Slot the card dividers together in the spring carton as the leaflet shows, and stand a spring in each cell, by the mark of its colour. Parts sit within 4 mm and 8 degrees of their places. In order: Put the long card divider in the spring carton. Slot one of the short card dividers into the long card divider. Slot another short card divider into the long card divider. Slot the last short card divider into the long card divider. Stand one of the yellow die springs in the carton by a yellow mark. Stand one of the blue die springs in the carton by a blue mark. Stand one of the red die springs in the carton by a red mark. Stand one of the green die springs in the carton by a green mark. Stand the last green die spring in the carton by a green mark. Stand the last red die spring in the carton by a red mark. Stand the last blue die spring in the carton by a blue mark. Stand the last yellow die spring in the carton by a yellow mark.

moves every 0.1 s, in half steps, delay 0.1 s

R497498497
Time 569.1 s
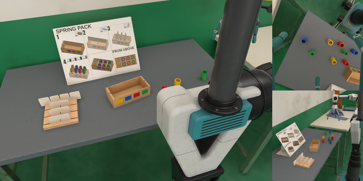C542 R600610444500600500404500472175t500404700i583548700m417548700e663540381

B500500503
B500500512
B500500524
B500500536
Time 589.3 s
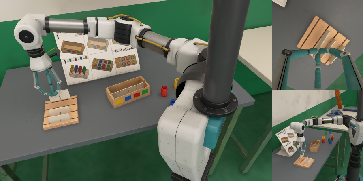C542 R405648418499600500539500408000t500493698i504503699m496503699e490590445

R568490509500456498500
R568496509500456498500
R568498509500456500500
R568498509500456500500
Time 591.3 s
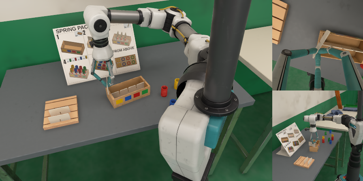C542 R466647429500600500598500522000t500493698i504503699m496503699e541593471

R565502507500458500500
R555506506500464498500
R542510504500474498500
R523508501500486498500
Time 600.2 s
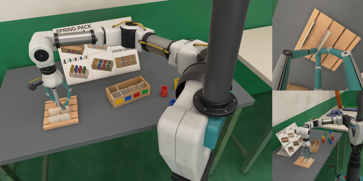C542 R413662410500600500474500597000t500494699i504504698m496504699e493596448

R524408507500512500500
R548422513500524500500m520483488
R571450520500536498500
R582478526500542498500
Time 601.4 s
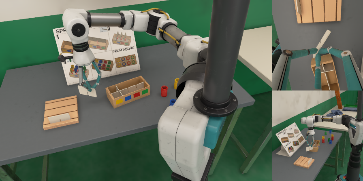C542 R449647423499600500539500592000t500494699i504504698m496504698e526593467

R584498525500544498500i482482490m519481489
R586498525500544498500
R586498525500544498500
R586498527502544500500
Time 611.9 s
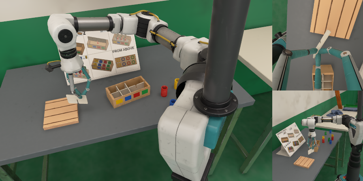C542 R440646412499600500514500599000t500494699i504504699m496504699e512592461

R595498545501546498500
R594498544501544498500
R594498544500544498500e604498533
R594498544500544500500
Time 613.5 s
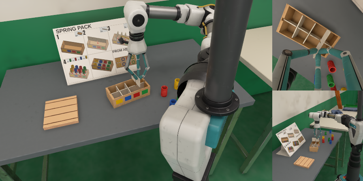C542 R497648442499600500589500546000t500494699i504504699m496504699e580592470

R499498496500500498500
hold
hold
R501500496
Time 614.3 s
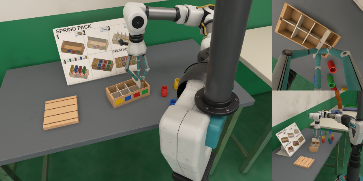C542 R497651441501600501589499546000t500494699i504504699m496504699e579592470

R501530498
R501532498
R500532498
R499532496
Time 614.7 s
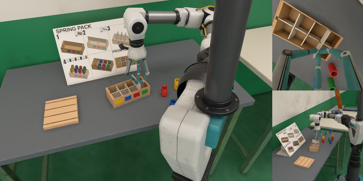C542 R497656441501600501589499546000t500494699i504504699m496504699e580594470

R499530496
R501524498
R501518498
R501510498
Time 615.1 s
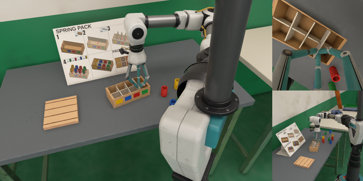C542 R497662441501600501589499546000t500494699i504504699m496504699e580595470

hold
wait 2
Rt500510496i488491494m512492494
Rt500501500i500500501m500500501
Rt500499500i501500500m499500500
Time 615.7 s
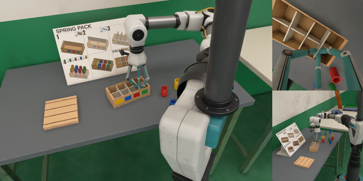C542 R497662441501600501589499546001t500493699i504505699m495505699e580595469

Rt500499500i501501500m499501500
Rt500499499i501500499m499500499
Rt500498499i502501499m498501499
Rt500497500i502501500m498501500
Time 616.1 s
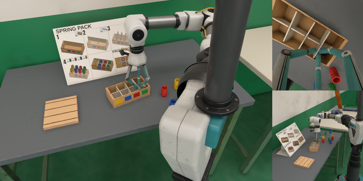C542 R497662441501600501589499546005t500490698i506506699m493506699e580595469

Rt500498500i502501500m498501500
R499488496i503501500m498500500
R499470496t500499500i503500500m497500500
R515454501500504502500t500494501i507502501m493503501
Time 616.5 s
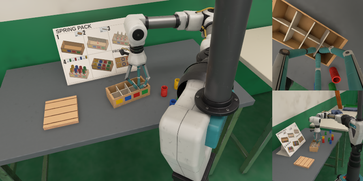C542 R497661441501600501589499546010t500488699i509507699m491506699e580595470

R543444508500510502500t500488501i511505501m489505501
R575452515498516500500t500486500i513507500m488507500
R600472522498522500500t500491500
R613490525500524500500i504502500m496502500
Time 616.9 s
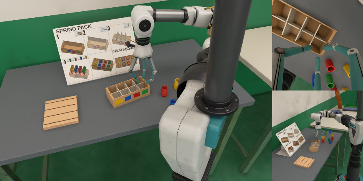C542 R508653444499600500592500538039t500473699i523513699m478513699e594591465

R619498525500526500500
R619500525500526500500e637474408
R619502525500528498500e627480402
R615506524500526498500
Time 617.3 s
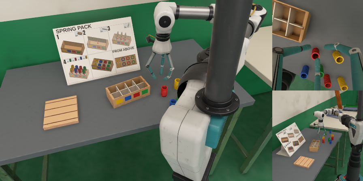C542 R530653449499600500597501523041t500473699i524514700m477514699e618586450

R608512524500524498500
R587520519500520500500
R559524513500514500500
R530522505
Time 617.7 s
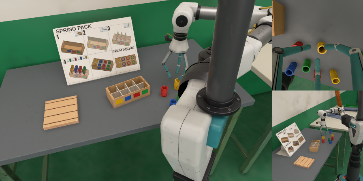C542 R546657453499600500600501510041t500473699i524514700m477514699e633583435

R513512501
hold
hold
hold
hold
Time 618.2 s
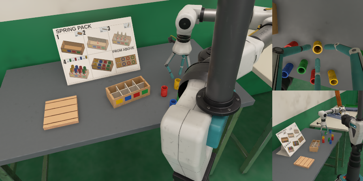C542 R548658454500600500600500509041t500473699i524514700m477514699e634582433

hold
hold
R498498499
hold
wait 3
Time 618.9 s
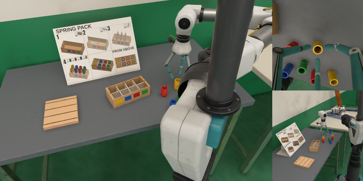C542 R547658454500600500600500509041t500473699i524514700m477514699e634582434

R501506496
R503514493
R503520493
R501518496
R500512498
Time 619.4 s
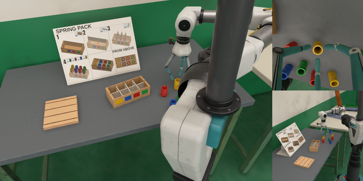C542 R548661453500600500600500509041t500473699i524514700m477514699e634582433

R500504498
hold
Rt500502500i497498500m502499500
Rt500505500i496497500m504498500
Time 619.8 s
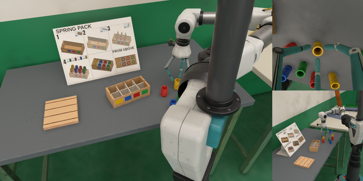C542 R548663454500600500600500509040t500473699i523513700m477513699e634582433

Ri495497500m504498500
Rt500505500i495498500m504498500
Rt500505500i495498500m504497500
Rt500505500i495497500m504497500
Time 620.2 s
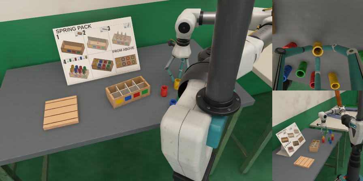C542 R548663454500600500600500509028t500480699i517510700m482511700e634582433

Rt500505500i500499500m501500500
Rt500502499i496498498m504498498
Rt500506498i490494496m510494497
hold
Rt500505499i492495498
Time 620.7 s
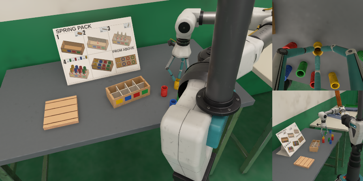C542 R548662454500600500600500509018t500485698i514507699m485507699e634582433

Rt500505498i491496497m509496497
Rt500506498i489495497m510495497
Rt500507498i488494496m512494496
Rt500508497i486493495m513494495
Rt500509497m514493495
R500498498
R500480498e503506495
R499458496e501506496
R495424495e498504500
R482404492500502500500e488504517
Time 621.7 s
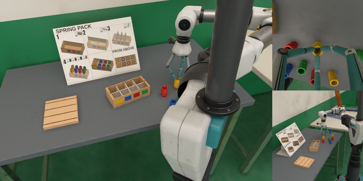C542 R547656453500600500600500509018t500485698i514507699m485507699e634583433

R450412487500508500500e457508553
R416438483500512498500
R390466479500516498500
R379484475500516500500
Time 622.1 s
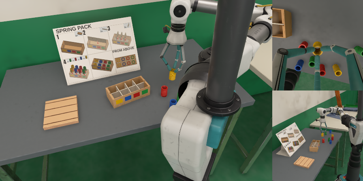C542 R535644451500600500600500502018t500485698i514507699m485507699e622585447

R374494472500518500500
R374498472500518500500
R374498472500518500500
R374496472500516502500
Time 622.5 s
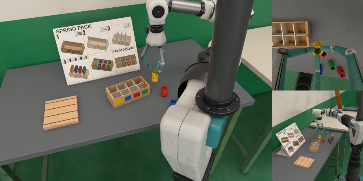C542 R512644447501600500600499491018t500485698i514507699m485507699e596589464

R376496472500516502500
R376496472500518502500e365516536
R377498474502518501500e366512525
R377496474502518501500e370508516
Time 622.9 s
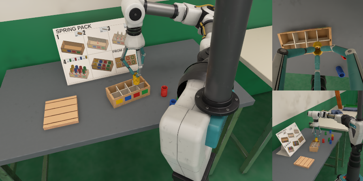C542 R490643442500600500598500480018t500485698i514507699m485507699e570593472

R383498474500516502500
R391500474500514502500
R417506480500512500500
R445510486
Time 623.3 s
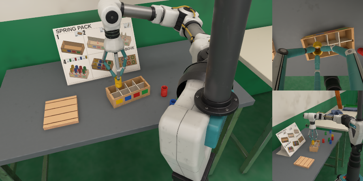C542 R470644438501600500596499472018t500485698i514507699m485507699e548594472

R473508492500504502500
hold
hold
hold
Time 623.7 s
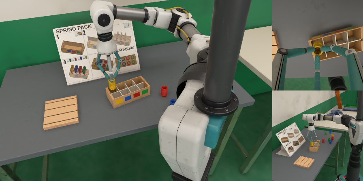C542 R466646438500600500595500470018t500485698i514507699m485507699e545595472

hold
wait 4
R503500497
R504504499
R504510499
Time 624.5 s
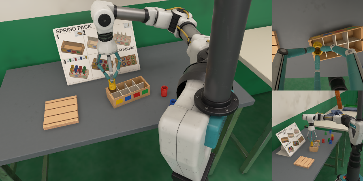C542 R467646438500600500595500470018t500485698i514507699m485507699e546595472

R501518498
R501530498
R501538498
R501544498
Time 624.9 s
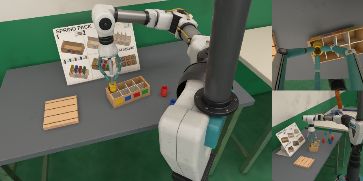C542 R467651438500600500595500470018t500485698i514507699m485507699e547597472

R501544498
R501538498
R501530498
R501518496
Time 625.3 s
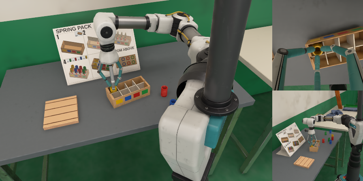C542 R467659438500600500595500470018t500485698i514507699m485507699e548600472

R499512496
hold
R500502498
Rt500505499i490495497m510496497
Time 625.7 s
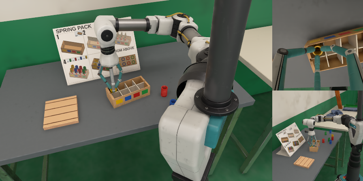C542 R467661438500600500595500470018t500485698i514507699m485507699e548601471

R501498498t500498500i498500499m502500499
Rt500494502i504503501m497503501
Rt500493501i505504501m496504501
Rt500495501m495503501
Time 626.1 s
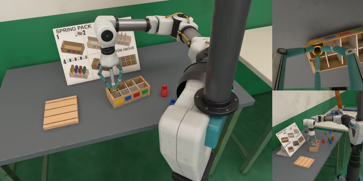C542 R467661438500600500595500470026t500480700i517510699m483510699e548601471

Ri502501500m498501500
hold
hold
hold
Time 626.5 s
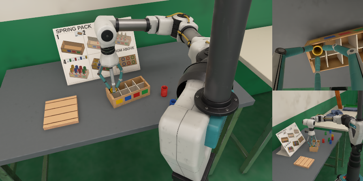C542 R467661438500600500595500470030t500479699i519511699m481511699e548601471

R499478496
R499460496t500496500i502501500m497501500
R499450496t500494500i505503500m495503500
R501454498
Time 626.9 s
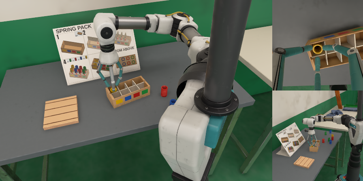C542 R467656438500600500595500470036t500475700i521512699m479512699e547599472

R501468498
hold
hold
hold
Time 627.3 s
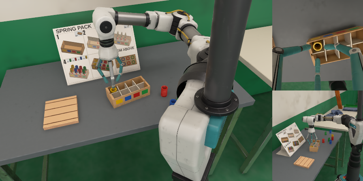C542 R467652438500600500595500470042t500473700i524514699m476514699e547598472

hold
B498501493
B495502481
B492504468
B489506456
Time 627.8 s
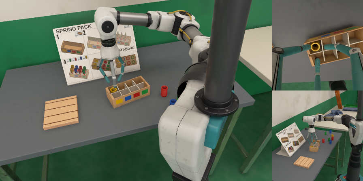C542 R472652439500600500594500466042t500473700i524514699m476514699e556598469

B487507445
B485508437
B483510431
B482510427
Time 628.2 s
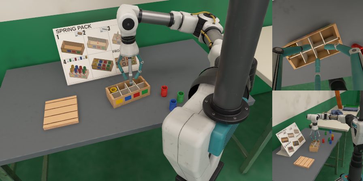C542 R496652444500600500587500450042t500473700i524514699m476514699e585598457

B481510425
B482510427
B483509431
B485508438
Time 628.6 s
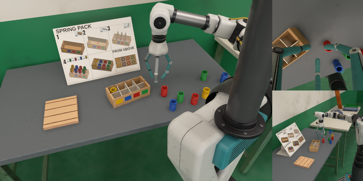C542 R527652442499600500573500432042t500473700i524514699m476514699e617598436

B487507446
B489506456
B492504469
B496502482
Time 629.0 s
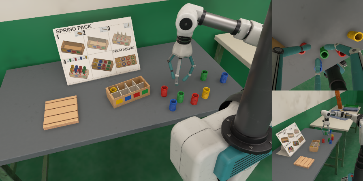C542 R548652438499600500562500422042t500473700i524514699m476514699e634598420

hold
hold
hold
hold
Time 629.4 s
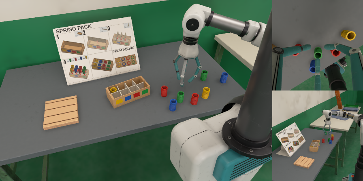C542 R551652437500600500561500420042t500473700i524514699m476514699e636598419

R492498483500492500500
R483500471500484500500
R471500454500474500500
R462500443502468500500
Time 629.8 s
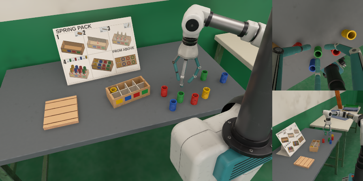C542 R549652434499600500565500424042t500473700i524514699m476514699e634598420

R458502436501464498500
R458506434500464498500
R460512435500464500500
R463518439498466500500
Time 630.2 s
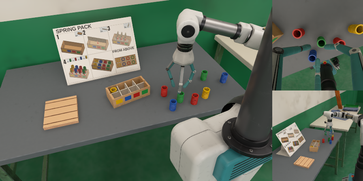C542 R542653424500600500580500440042t500473700i524514699m476514699e627600423

R473522453500474500500
R481522470500484500500
R490516486
hold
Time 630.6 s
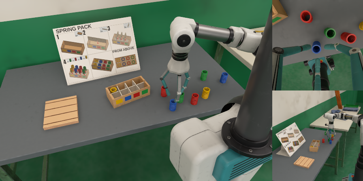C542 R537658416500600501588500453042t500473700i524514699m476514699e623602424

hold
hold
R498506499
R497516497
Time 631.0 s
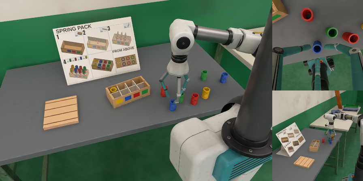C542 R537658416500600500588500453042t500473700i524514699m476514699e623602424

R497522497
R497522497
R500514498
R500506498
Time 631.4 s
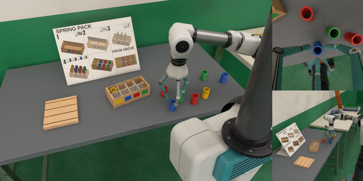C542 R537663416500600500588500453042t500473700i524514699m476514699e624604424

hold
Rt500503500i498499500m502499500
Rt500505500i496498500m504498500
Rt500505500i496498500m504498500
Rt500505500i496498500m504498500
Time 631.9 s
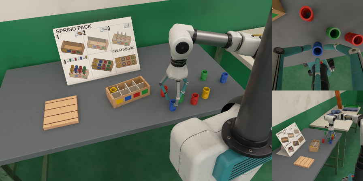C542 R537663416500600500588500453035t500476700i521512699m479512699e624604424

Rt500505500i496497500m504498500
Rt500505500i496497500m504498500
Rt500501500i500499500m504497500
Rt500504498i495497498m504497498
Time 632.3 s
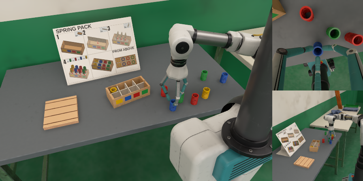C542 R537663416500600500588500453027t500481700i518510700m483510700e624604424

Rt500508497i490495497m508495497
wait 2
Rt500505499i493495498m507496498
Rt500506499i491495497m508495498
Rt500507498i490494496m510494497
Rt500508498i489493496m511494496
Rt500509497i487492495m512493495
R500498498
R500482498
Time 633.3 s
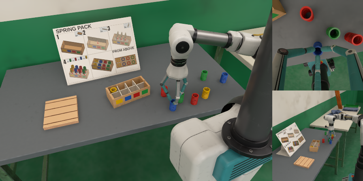C542 R537662416500600500588500453018t500486698i514509698m486508698e624604424

R498462499
R494430499500498500500e496462507
R486410501500496500500e488436511
R460412514500492500500e467432518
